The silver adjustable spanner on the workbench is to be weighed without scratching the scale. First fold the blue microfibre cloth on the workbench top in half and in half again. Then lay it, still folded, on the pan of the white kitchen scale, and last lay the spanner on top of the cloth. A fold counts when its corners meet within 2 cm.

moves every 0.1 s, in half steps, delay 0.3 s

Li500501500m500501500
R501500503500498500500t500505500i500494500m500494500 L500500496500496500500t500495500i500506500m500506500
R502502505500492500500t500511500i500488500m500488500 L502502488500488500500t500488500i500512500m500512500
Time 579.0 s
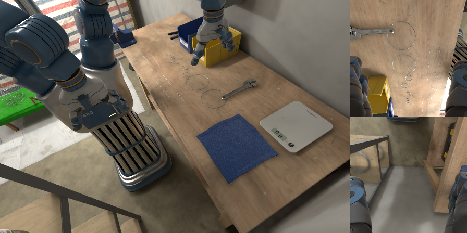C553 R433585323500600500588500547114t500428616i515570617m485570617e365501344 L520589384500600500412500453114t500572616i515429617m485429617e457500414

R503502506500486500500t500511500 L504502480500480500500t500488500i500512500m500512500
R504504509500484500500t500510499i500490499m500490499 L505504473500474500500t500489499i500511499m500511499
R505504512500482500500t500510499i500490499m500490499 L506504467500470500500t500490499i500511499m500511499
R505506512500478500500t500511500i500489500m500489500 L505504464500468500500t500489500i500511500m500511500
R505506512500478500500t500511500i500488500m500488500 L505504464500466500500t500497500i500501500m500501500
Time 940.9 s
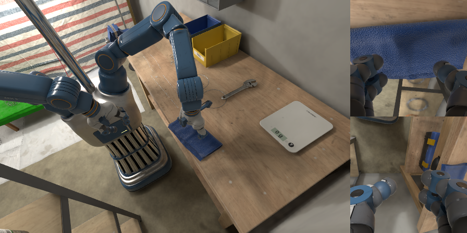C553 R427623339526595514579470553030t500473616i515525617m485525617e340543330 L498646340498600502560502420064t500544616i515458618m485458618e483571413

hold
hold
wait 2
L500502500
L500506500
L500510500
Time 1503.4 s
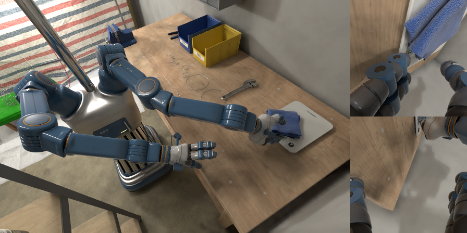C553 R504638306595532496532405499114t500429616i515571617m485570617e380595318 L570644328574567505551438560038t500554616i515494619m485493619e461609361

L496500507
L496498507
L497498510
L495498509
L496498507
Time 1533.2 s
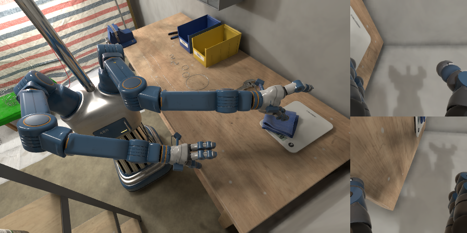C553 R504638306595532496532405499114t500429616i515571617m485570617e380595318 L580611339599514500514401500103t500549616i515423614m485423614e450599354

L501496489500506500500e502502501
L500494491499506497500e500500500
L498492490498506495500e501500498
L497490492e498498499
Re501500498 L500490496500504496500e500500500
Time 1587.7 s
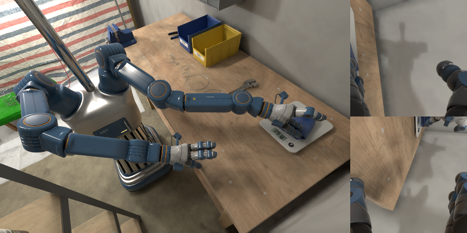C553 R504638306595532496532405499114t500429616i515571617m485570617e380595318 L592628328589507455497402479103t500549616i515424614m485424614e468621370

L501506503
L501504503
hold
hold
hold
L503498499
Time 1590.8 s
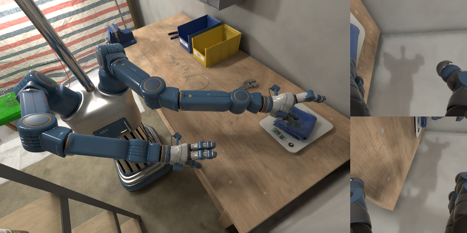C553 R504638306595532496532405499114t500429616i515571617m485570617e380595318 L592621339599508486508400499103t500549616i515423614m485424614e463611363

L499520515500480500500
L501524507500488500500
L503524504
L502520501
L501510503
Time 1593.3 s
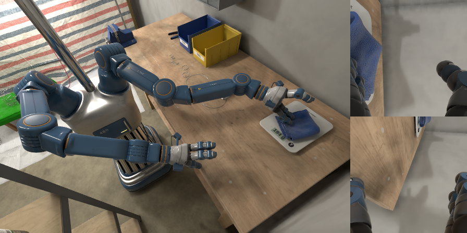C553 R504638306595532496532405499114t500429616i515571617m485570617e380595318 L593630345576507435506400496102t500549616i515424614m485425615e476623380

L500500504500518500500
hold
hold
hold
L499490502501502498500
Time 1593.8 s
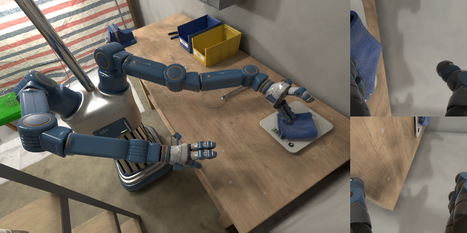C553 R504638306595532496532405499114t500429616i515571617m485570617e380595318 L593630346559507420505400495102t500549616i515424614m485425615e484620395

L498480504
L498474504502498501500
L498472504504494502500
L495468504504486505500
L495464506504480505500
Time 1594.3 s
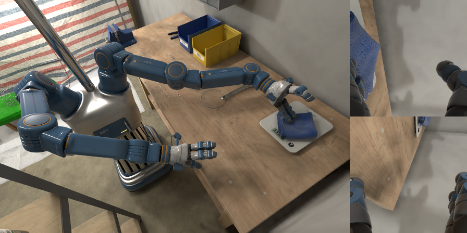C553 R504638306595532496532405499114t500429616i515571617m485570617e380595318 L593627347558507419504400494102t500549616i515424614m485424614e484619393

L493460505506478505500
L494460508506476505500e466478444
L495466509506480505500e475474457
L495476504504486505500
L498490504
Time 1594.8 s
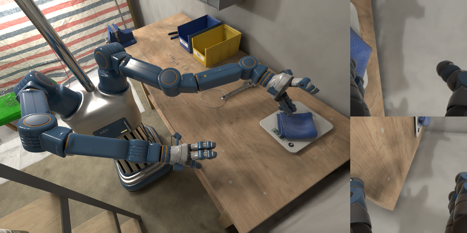C553 R504638306595532496532405499114t500429616i515571617m485570617e380595318 L592618348570514430509401490103t500549616i515423614m485424614e476616378

L499496502500496500500
hold
hold
L499500502507502499500t500498500i500509504m500509504
L497502501515504497500t500492500i500515504m500515504
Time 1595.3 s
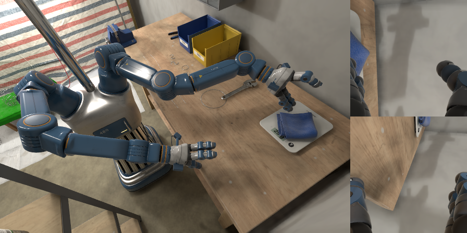C553 R504638306595532496532405499114t500429616i515571617m485570617e380595318 L591614349576517437513401489103t500549616i515423614m485424614e473613374

L496504500522506496500t500489500i500518503m500518503e504490502
L494504499530506495500t500489500i500514501m500514501
L494502499532508494500t500488500i500511500m500511500e502484501
L495506502532508494500t500494500i500511500m500511500
L495506502532508494500t500494500i500511500m500511500e503478499
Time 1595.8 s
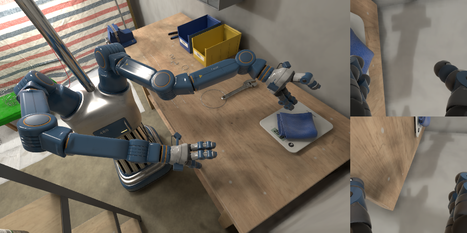C553 R504638306595532496532405499114t500429616i515571617m485570617e380595318 L590615349574524437510404476081t500542616i515438618m485438618e474612375

L496508500535508494500i500511500m500511500
L494502499535508494500i500511500m500511500e497476496
L493504501534506495500i500512500m500511500
L494504499532508494500i500512500m500512500
Re500500500 L494508499535508494500i500512500m500512500e497486496
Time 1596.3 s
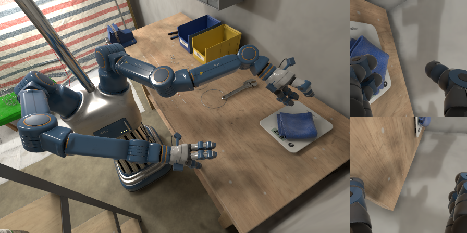C553 R504638306595532496532405499114t500429616i515571617m485570617e380595318 L589617349571539442502416446057t500533616i515453618m485453618e474607375

Re500500500 L496506500535508494500t500498499i500501500m500501500e495478493
L494504499532508494500t500493498i500503499m500503499
L493506501532506494500t500500499i500505500m500505500e498490495
L493506501534506495500t500497499i500505499m500505499
L494504499535508494500t500503501i500502500m500502500e494488495
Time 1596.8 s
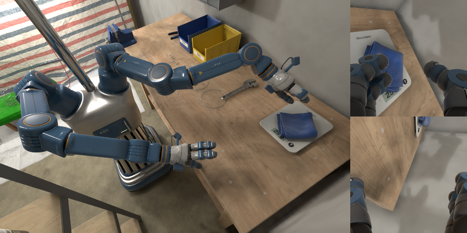C553 R504638306595532496532405499114t500429616i515571617m485570617e380595318 L588618348570552451492438422044t500531616i515465618m485465618e473603374

L494506499535508494500i500502500m500503500
L494506499532508494500m500502500
L494506499532508494500e497492494
L493506501534506495500t500501500e493486492
L494504499535506494500i500501500
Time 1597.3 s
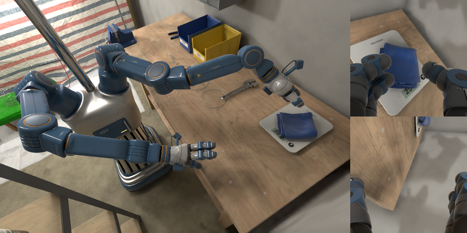C553 R504638306595532496532405499114t500429616i515571617m485570617e380595318 L586620348571562465483466407039t500530616i515468617m485469617e472602372

L494508499533508493500e496500491
L495512502532508494500e491498491
L496520500528506494500e489506490
L496528500522504496500
L496540500514504499500
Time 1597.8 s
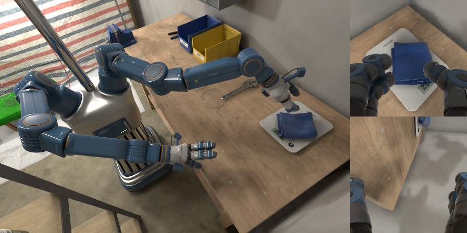C553 R504638306595532496532405499114t500429616i515571617m485570617e380595318 L585622348572566480476498403039t500531616i515470617m485470617e470600370

L499542502
L499542502
L499542502
L499540502
L499532502
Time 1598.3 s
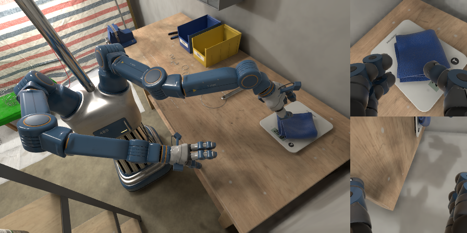C553 R504638306595532496532405499114t500429616i515571617m485570617e380595318 L584632348573567487472512405039t500532616i515470617m485470617e468606368

L500518500
hold
hold
hold
L495506493t500498500i500501500m500501500
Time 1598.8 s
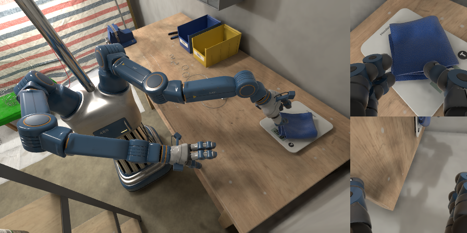C553 R504638306595532496532405499114t500429616i515571617m485570617e380595318 L584640348573567487472512405039t500532616i515470617m485470617e468609368

L491514486503498499500t500494498i500504499m500504499
L491516482t500498500i500501500m500501500
L494514486t500494498i500505499m500505499
L497508494t500501500i500501500m500501500
Lt500498499i500502499m500502499
Lt500502501i500499501m500500501
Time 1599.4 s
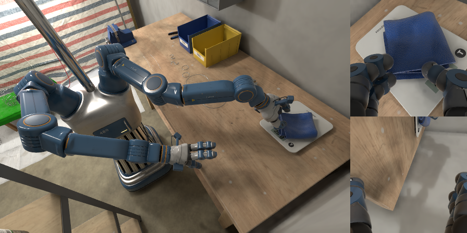C553 R504638306595532496532405499114t500429616i515571617m485570617e380595318 L582643345574567489473514405034t500528615i515472617m485472617e467611367

hold
L500500500i500499501m500499501
L500504500
L502508501500502500500
L501512503500504500500
L501512503
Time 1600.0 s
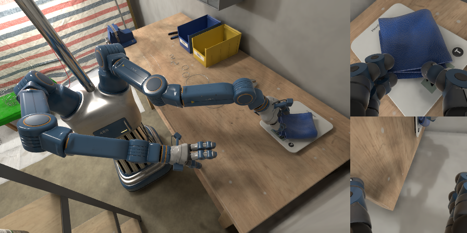C553 R504638306595532496532405499114t500429616i515571617m485570617e380595318 L582644344574567489473514405033t500528616i515472618m485473618e467612367

L500512500502502501500
L500512500502504501500
hold
hold
hold
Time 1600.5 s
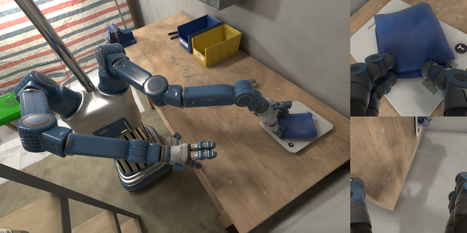C553 R504638306595532496532405499114t500429616i515571617m485570617e380595318 L583647344573567487470514406033t500529616i515472618m485473617e467613368

L500504500497498501500
L500504500496498500500
hold
Lm498500500
hold
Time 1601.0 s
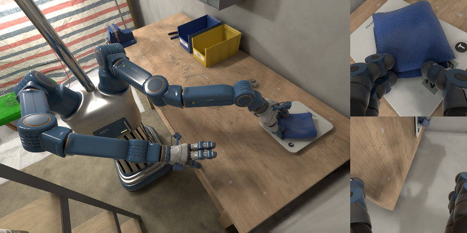C553 R504638306595532496532405499114t500429616i515571617m485570617e380595318 L583648344573567486471513405033t500528616i515472618m486473617e467613367

hold
L499502497497500501500t500504501i500498500m498496500
hold
L499502497t500505501m498496500
Lt500504500
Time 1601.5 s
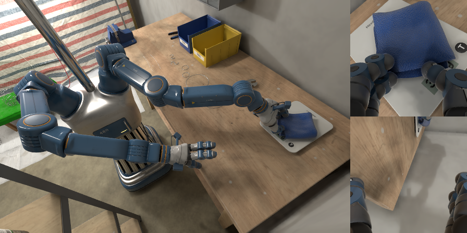C553 R504638306595532496532405499114t500429616i515571617m485570617e380595318 L583648344573567486471512405033t500529616i515472618m485473617e467613367

Lt500504500m498497500
hold
L500502500
Lm498498501
L500502500t500501500
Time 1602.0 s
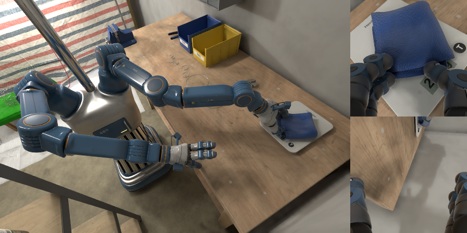C553 R504638306595532496532405499114t500429616i515571617m485570617e380595318 L582648344573567485471511405040t500532616i515471618m485470617e467613367

L500504500502500501500t500499499i500502499m499499500
L500506500506498501500t500496499i500504499m500502500
Lt500494498i500506498m500504499
L500504500503500499500t500494498
Lt500496499i500504499m499504499
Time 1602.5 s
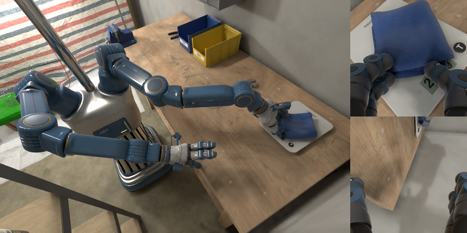C553 R504638306595532496532405499114t500429616i515571617m485570617e380595318 L582648344573567487471513405038t500532615i515472617m485470617e467613368

Lt500499500i500501500m499502500
Lt500501501m499500500
hold
L499502502502498501500i500499500
L500504500505496498500t500503501i500496501m499498501
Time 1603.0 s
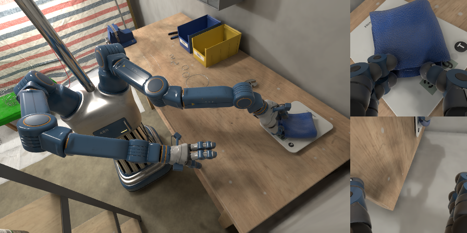C553 R504638306595532496532405499114t500429616i515571617m485570617e380595318 L582648343573567488471514405030t500527614i515476616m486473616e467614367

L502506501505494498500t500506501i500493501m499496501
L502504501503496499500t500507502i500492501m499495501
Lt500507502m499495501
L500506500t500507502m499496501
Lt500507501
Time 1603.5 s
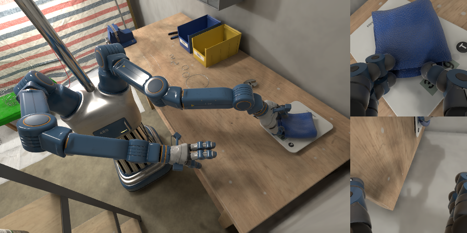C553 R504638306595532496532405499114t500429616i515571617m485570617e380595318 L582648344574567492474517405036t500529614i515471617m486470617e468614368

Lt500507501m499497500
Lt500507502
Lt500507502
Lt500500501i500501500m500501500
hold
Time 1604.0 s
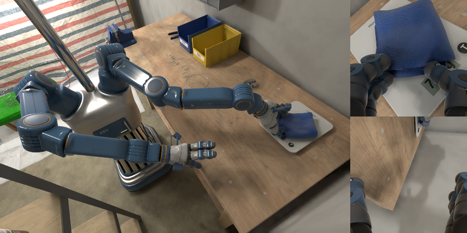C553 R504638306595532496532405499114t500429616i515571617m485570617e380595318 L582648344574566492475517405043t500533615i515468617m485466617e467614368

hold
hold
hold
hold
hold
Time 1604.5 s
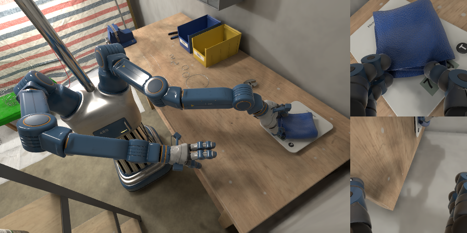C553 R504638306595532496532405499114t500429616i515571617m485570617e380595318 L582648343574566492474517405041t500532616i515468617m484467617e467614368

hold
hold
hold
L501508503499504502500
L501508503499506502500
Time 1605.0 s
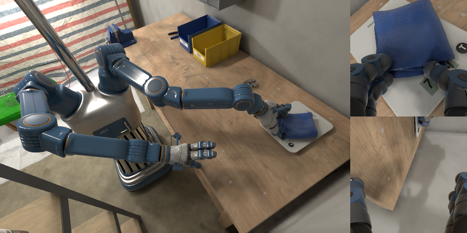C553 R504638306595532496532405499114t500429616i515571617m485570617e380595318 L582648343574566492474517405041t500532616i515468617m484467617e467614368

L499508502499504502500
hold
hold
Lt500510500
Lt500511500
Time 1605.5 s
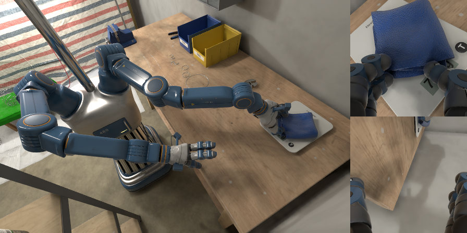C553 R504638306595532496532405499114t500429616i515571617m485570617e380595318 L582648344574566488472514405041t500532616i515468617m485467617e467614367

Lt500511500
hold
hold
hold
hold
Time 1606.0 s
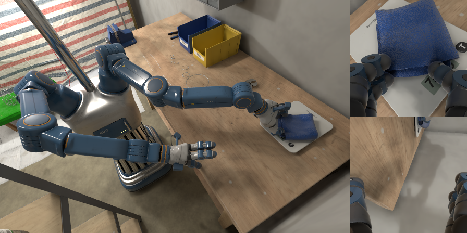C553 R504638306595532496532405499114t500429616i515571617m485570617e380595318 L582648344574566488472514405048t500538615i515468617m485467617e467614367

hold
hold
L499500497
L498494499
L500488500
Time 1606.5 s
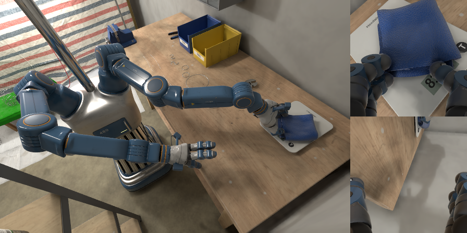C553 R504638306595532496532405499114t500429616i515571617m485570617e380595318 L582648344574566488472514405049t500539615i515468617m485467617e467614367

L500482500
L500480500
L500482500
hold
L499496502
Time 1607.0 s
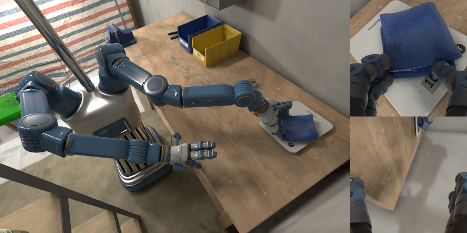C553 R504638306595532496532405499114t500429616i515571617m485570617e380595318 L582645344573567489471515405052t500543615i515468617m485467617e467612367

hold
hold
L481500506
L462502512
L451502512e445518455
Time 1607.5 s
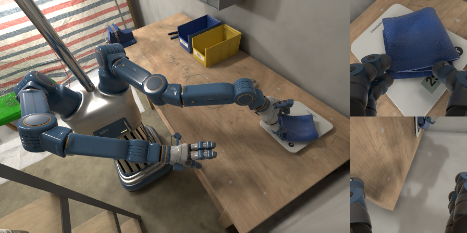C553 R504638306595532496532405499114t500429616i515571617m485570617e380595318 L582644344573567489471515405052t500543615i515468617m485467617e467611367

L450502517500500500500e448518461
L463502514e460508472
L483500507
hold
hold
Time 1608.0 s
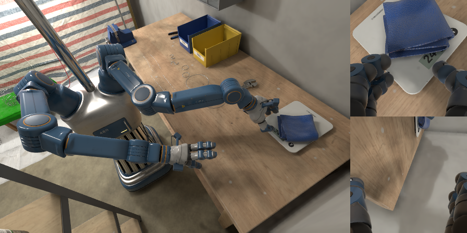C553 R504638306595532496532405499114t500429616i515571617m485570617e380595318 L571644347574567488471515405052t500543615i515468617m485467617e454614357

L516496495497500501500
L532494490496500500500
L543494487496498500500
L544492485496498500500
L534498486496500500500
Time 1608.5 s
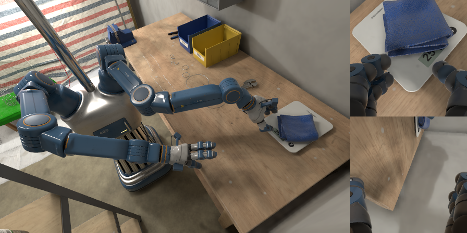C553 R504638306595532496532405499114t500429616i515571617m485570617e380595318 L574644346573567487471513405052t500543615i515468617m485467617e458613359

L524506492496500500500
L513512498
L503512499
L498508499
hold
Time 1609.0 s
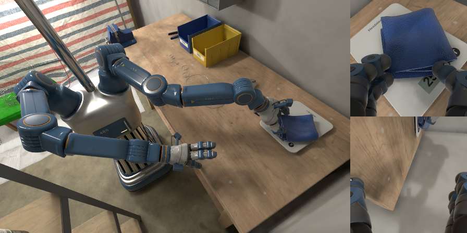C553 R504638306595532496532405499114t500429616i515571617m485570617e380595318 L583645343573567486472510404052t500543615i515468617m485467617e467612367

hold
L500500500503500499500
hold
L499500502503500499500
L499500502503502499500
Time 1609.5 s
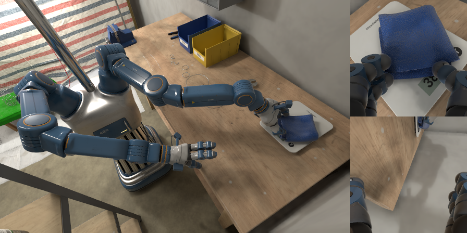C553 R504638306595532496532405499114t500429616i515571617m485570617e380595318 L583646343573567486472511405052t500543615i515468617m485467617e467612367

L500500500
hold
hold
hold
L499502502495498502500
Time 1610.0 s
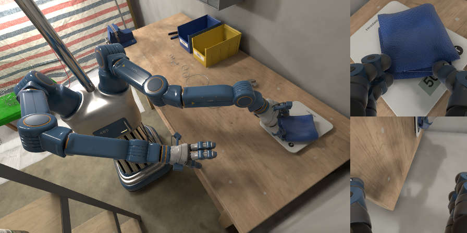C553 R504638306595532496532405499114t500429616i515571617m485570617e380595318 L583646343574566487472513405052t500543615i515468617m485467617e467613367

L499504502490498502500
L501504503487500502500
L499504502487500502500
hold
L499502502497500501500
